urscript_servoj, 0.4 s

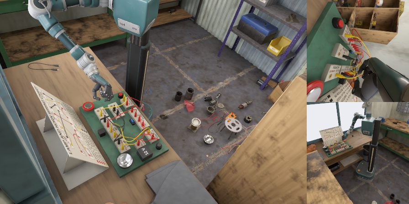R joints 92 29 -132 115 -36 -24 54, 481 88 905, 76 33 -56, -40 92 0, 8, tips 17 31 107, 18 64 108, 6 43 74, -10 40 66, -21 39 60. Torso joints 727. Base. Camera 1112 546 1791, -64 -19 -74, -43 89 14
servoj([1.6096, 0.5109, -2.2987, 2.0081, -0.6350, -0.4224, 0.9409])
rq_move(233)
set_thumb([0.017, 0.031, 0.107])
set_index([0.018, 0.064, 0.108])
set_middle([0.006, 0.043, 0.074])
set_ring([-0.010, 0.040, 0.066])
set_little([-0.021, 0.039, 0.060])
set_torso([0.727])
set_base([0.000, 0.000, 0.0000])

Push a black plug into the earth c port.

servoj([1.6067, 0.5390, -2.2784, 2.0170, -0.6275, -0.3975, 0.9666])
set_thumb([0.017, 0.030, 0.107])
set_middle([0.006, 0.044, 0.073])
set_base([0.000, 0.000, -0.0003])
